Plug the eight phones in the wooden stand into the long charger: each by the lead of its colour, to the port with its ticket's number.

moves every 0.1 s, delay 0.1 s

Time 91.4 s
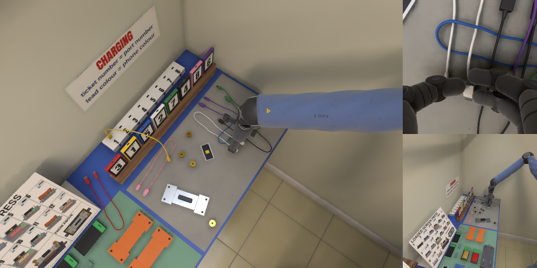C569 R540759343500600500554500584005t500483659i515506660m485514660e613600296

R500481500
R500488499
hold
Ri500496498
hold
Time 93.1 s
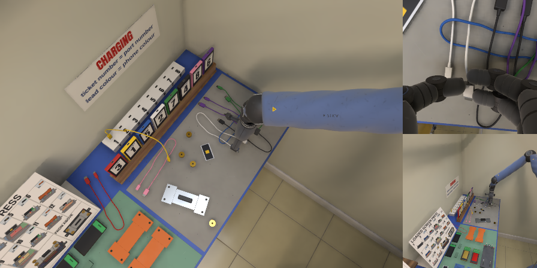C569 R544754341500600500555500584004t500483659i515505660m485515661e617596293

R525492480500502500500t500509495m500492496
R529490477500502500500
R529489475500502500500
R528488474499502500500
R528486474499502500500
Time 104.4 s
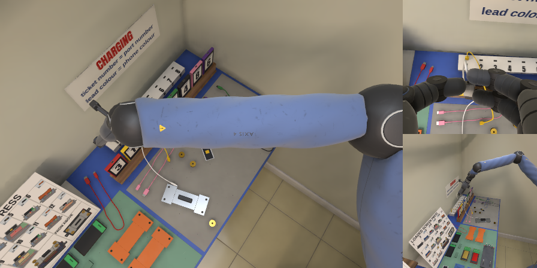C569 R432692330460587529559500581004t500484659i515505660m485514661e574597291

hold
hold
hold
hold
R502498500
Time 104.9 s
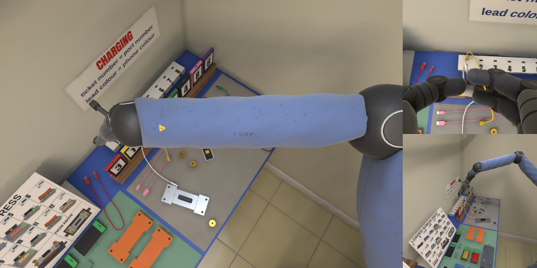C569 R432692330460587529559500581004t500484659i515505660m485514661e574597291

R501501504500499501500
R500504511499498502500e501516510
R498509521499497503500e503524515
R496514529498496505500
R493521530499496506500
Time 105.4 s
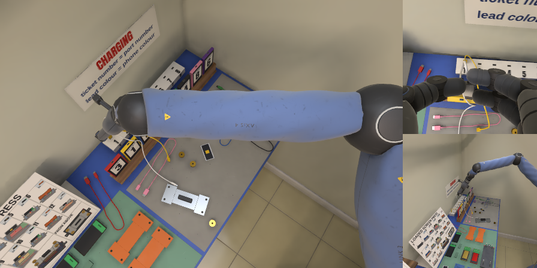C569 R430696339455585526556504583004t500484659i515505660m485514661e576604296

R491527527499497505500
R488532523500498505500
R487535521501498505500
R487537520501498505500
R486536519501498505500
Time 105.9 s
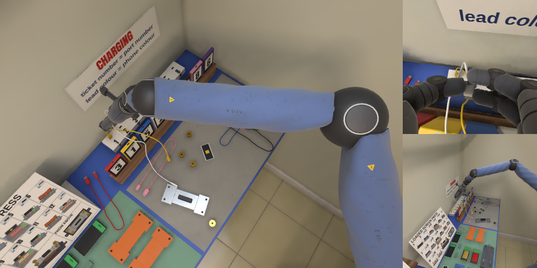C569 R423714352447582523551509586004t500484659i515505660m485514661e573620303

R486535516501498505500
R487535513502499505500e489539510
R488535509503500505500e489541510
R488534505503501504500
R489531503502501504500
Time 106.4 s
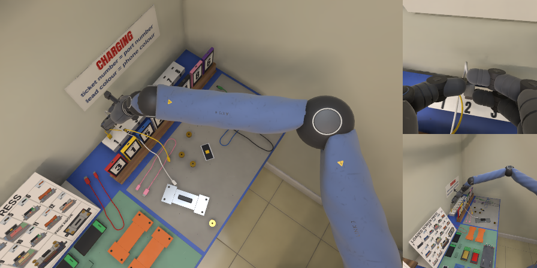C569 R415734359441577524549510587004t500484659i515505660m485514661e568637307

R492529503502500503500
R495525502502500503500
R497522501
R499515500501500502500
R500509500501500502500
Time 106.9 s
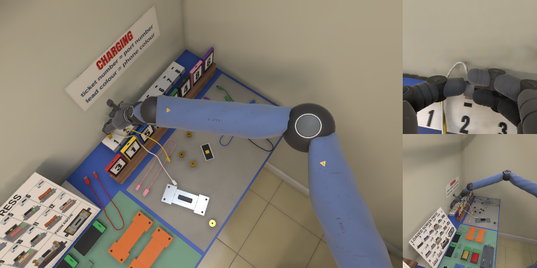C569 R411748361439575526549510587004t500484659i515505660m485514661e565648309

R500502499
hold
hold
hold
hold
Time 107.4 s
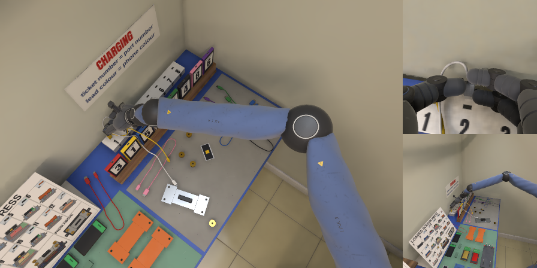C569 R411749361438574526549510587004t500484659i515505660m485514661e565649309

R506499495501502498500t500508496
R508501492502504496500t500507496m500493497
R506501493502503497500i500495497
R504502497
R503502499t500506497
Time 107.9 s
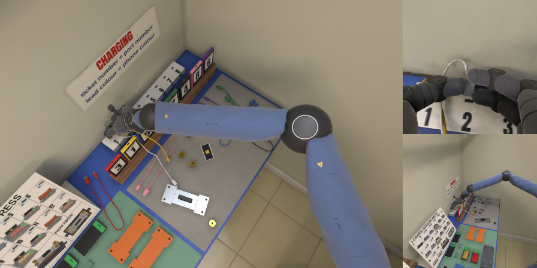C569 R412751359441575530552507585004t500483659i515505660m485514661e564648308

R503502499i500496498m500494497
R504501497
R505502496
R506501496500499500500
R507501497499497500500
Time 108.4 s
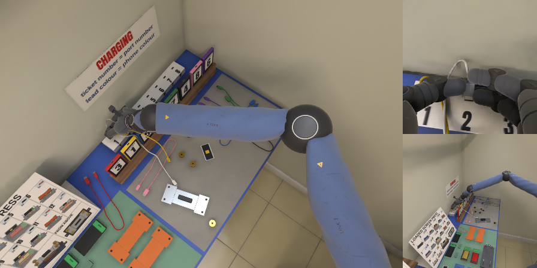C569 R413752359441575530552507585004t500484659i515506661m485514661e564647308

R507500497499496500500
R506499497498496499500
R505499497497497500500
R505499498496499500500
hold
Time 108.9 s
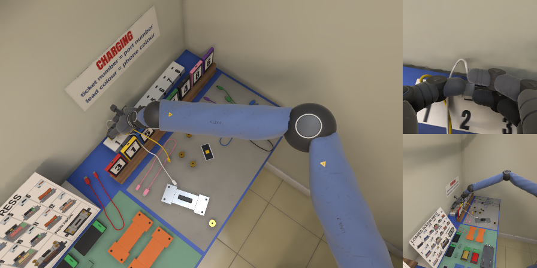C569 R414751358440576523547510587004t500483659i515505661m485514661e566646309

hold
R503499498
hold
hold
R504499498498499500500
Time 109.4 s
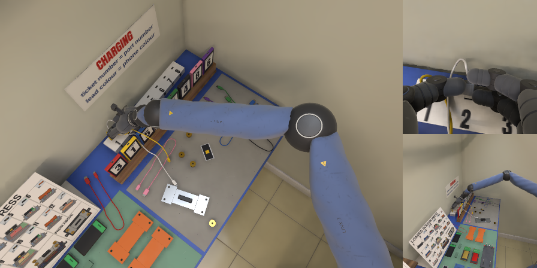C569 R414751358440577523547511587004t500483659i515505661m485514661e566646309

R505498498496499501500
R506498498496500501500
R506499498496500500500
R505500497497499499500
R505500497498499499500
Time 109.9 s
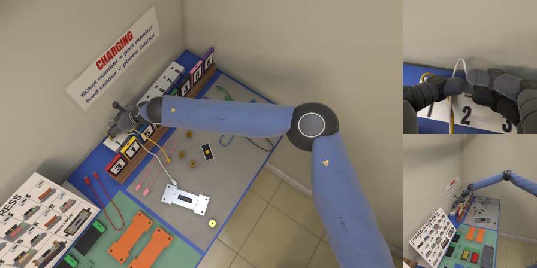C569 R416751358439577518547517587004t500483660i515504660m485514661e568646309

R505501497499499498500
R505502497500498498500
R505503497500497498500
R506504497500498498500
R505506498501498498500
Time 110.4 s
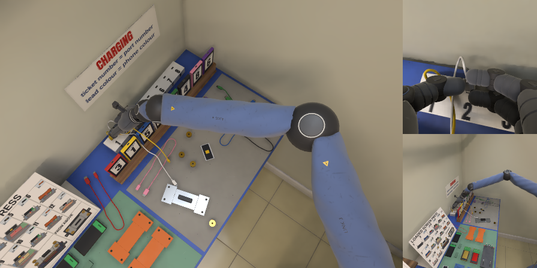C569 R416751357441579515544516588001t500483660i515504658m485509658e567646309

R504507498
R504508499
R504510499
hold
hold
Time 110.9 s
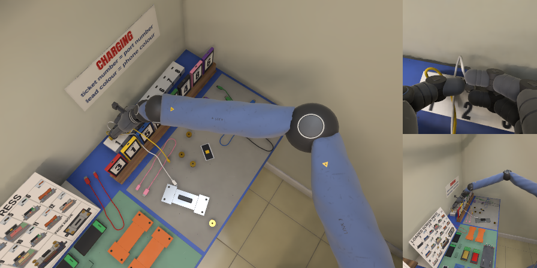C569 R416751357441579515543515589001t500482660i515502657m485509658e566646309

hold
Rt500506497m500500501
hold
hold
hold
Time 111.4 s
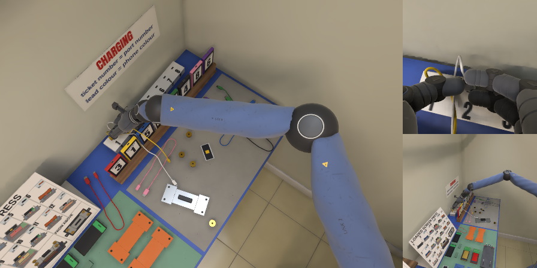C569 R416751357441579515543516589001t500482660i515502657m485509659e566646309

hold
R505506499499500498500
R506504499
R506503498499500497500
R507502497499500497500e495507500
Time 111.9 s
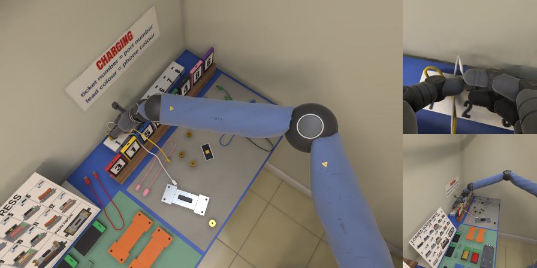C569 R417751356442581514544516589001t500481660i515501657m485509659e566646308

R507502497499499497500t500508496m500499499e495507500
R506502498499499497500
R505503499499500498500
R504504499
R504504499
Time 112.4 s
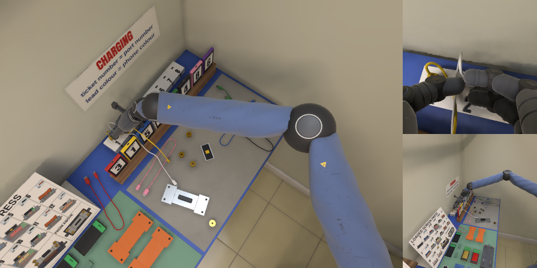C569 R418752355445583512544516589000t500482660i515501657m485508658e565646308

R504505500i500499502
hold
R504505500
hold
hold
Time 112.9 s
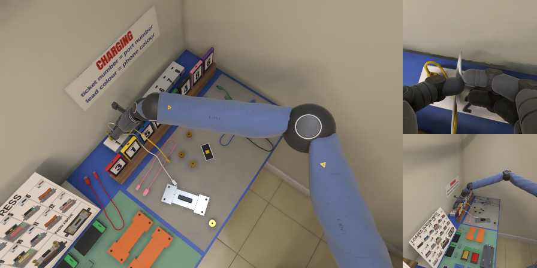C569 R418752355445583512543516589000t500482660i515501657m485508658e565646308

R502501500t500507496i500502502m500501500
R502499499t500500497i500511503m500508501
R502499499t500493498i500519503m500515502
R503498499t500490499i500523503m500516502
R504494498t500490501
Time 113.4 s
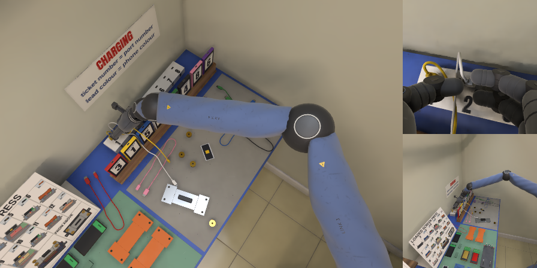C569 R418753356445583512544516588020t500476658i515517660m485521660e565646308

R506489497499500499500t500496501
R508484497498500498500t500499500
R511481497498499497500
R511479497498499497500
R511479497498499497500
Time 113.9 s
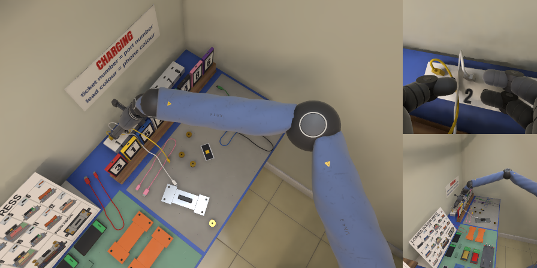C569 R421745355448585509544517588031t500472659i515526660m485526660e566640307

R509484497498500497500
R507489497499500498500
R504495498
R502497499
hold
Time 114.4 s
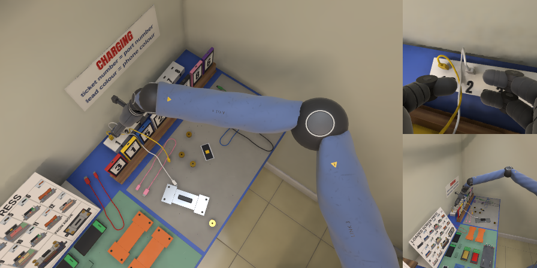C569 R424741354451587508544517588031t500472659i515526660m485526660e567636306

hold
R504488495500500498500t500506500i500496500m500495500
R506476491501500497500t500507500i500495500
R508459485503501495500i500495500m500494500e496475491
R511448480504501493500t500503500i500496500
